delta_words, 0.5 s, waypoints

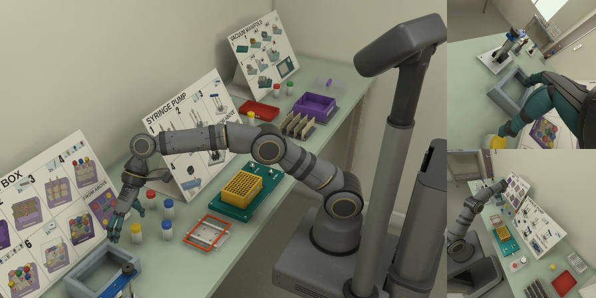R -252 850 897, 0 100 0, -53 0 -85, 81, tips 12 -15 101, 17 93 102, 3 94 103. Base. Camera 974, 0 56 83, 100 1 0

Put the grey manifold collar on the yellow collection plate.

R right 1 away 1 tipaway 0t500500500m500500500 B501510501
